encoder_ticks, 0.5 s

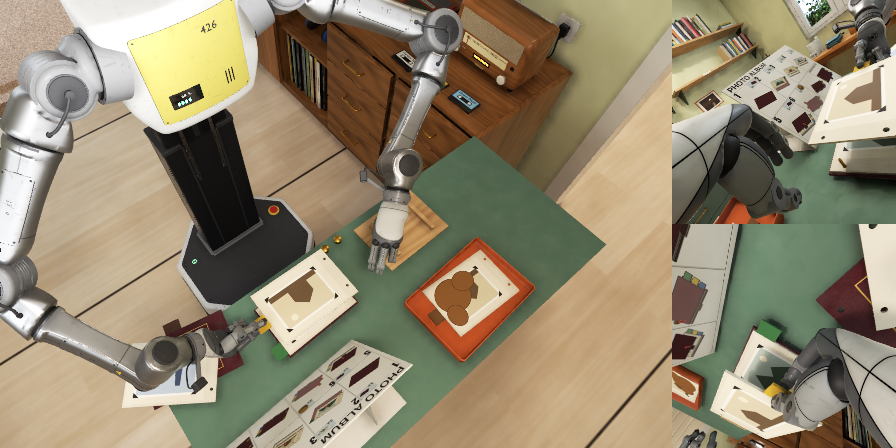R joints 20 54 -50 83 -58 49 -95, 516 -172 102, 9 100 3, -3 3 -100, 0, tips 18 44 132, 18 57 133, 7 49 68, -12 47 60. L joints 41 61 -80 110 -5 -14 68, 568 133 130, 22 -27 -94, -60 72 -34, 36, tips 14 -24 134, 26 -76 135, 7 -77 135, -11 -44 71. Torso joints 846. Base. Camera 851 -241 1108, -38 32 -87, 63 78 1
2274,2663,1477,2995,1388,2610,965,0,18,44,132,18,57,133,7,49,68,-12,47,60,2512,2741,1139,3303,1995,1887,2816,36,14,-24,134,26,-76,135,7,-77,135,-11,-44,71,846,0,0,2048

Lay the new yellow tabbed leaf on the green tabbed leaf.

2273,2663,1478,2994,1389,2611,963,0,23,84,106,28,16,104,7,48,68,-11,46,60,2508,2707,1141,3279,1992,1878,2811,36,14,-24,135,26,-76,135,7,-77,135,-11,-44,71,846,0,0,2048
